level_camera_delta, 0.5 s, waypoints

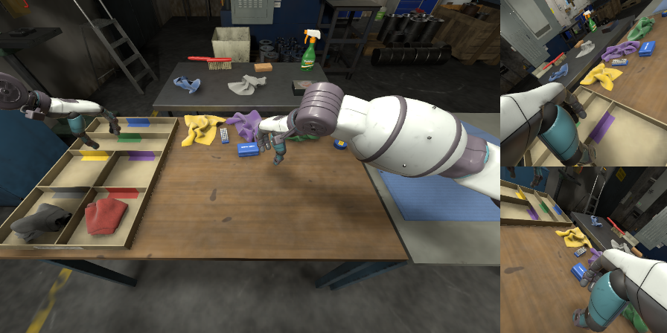R 66 446 425, 0 100 0, -50 0 87, 48, tips 21 24 153, 30 92 154, 6 92 155. L -507 439 498, 0 100 0, -43 0 -90, 58, tips 22 -19 153, 30 -97 155, 6 -97 154. Base. Head 0 50. Camera 1408, 0 77 64, 100 0 0

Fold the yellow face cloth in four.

R500500500500499500501t500501500i500499500m500500500 L593518551500499500480t500484498i500512498m500507498 B501500500 E499500
